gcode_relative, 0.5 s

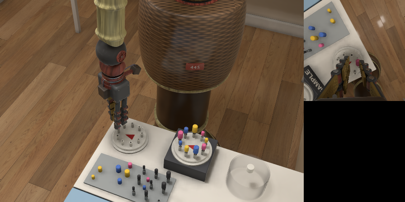R 347 -259 105, 0 0 -100, -77 -64 -1, 24. Camera 1174 -181 1058, -69 3 -73, 3 100 1

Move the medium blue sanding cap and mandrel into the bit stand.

G91 G1 X108.8 Y5.7 Z-28.0 A-0.1 B-0.1 C0.0 S21.9
